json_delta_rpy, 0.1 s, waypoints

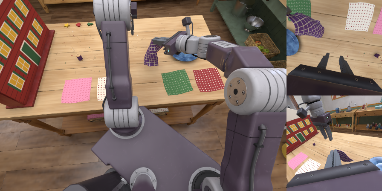R 426 324 241, 10 88 -47, 99 -10 1, 2. L 414 502 206, 6 4 -100, -65 76 -1, 40. Camera -10 42 698, 34 28 -90, 64 -77 0

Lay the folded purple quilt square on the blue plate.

{"right": {"position": {"x": 0.2, "y": -0.3, "z": 0.2}, "rotation": {"roll": -0.1, "pitch": 0.2, "yaw": 0.0}, "grip": 0.00}, "left": {"position": {"x": 13.4, "y": -13.2, "z": 5.7}, "rotation": {"roll": 0.5, "pitch": -0.1, "yaw": -5.3}}}
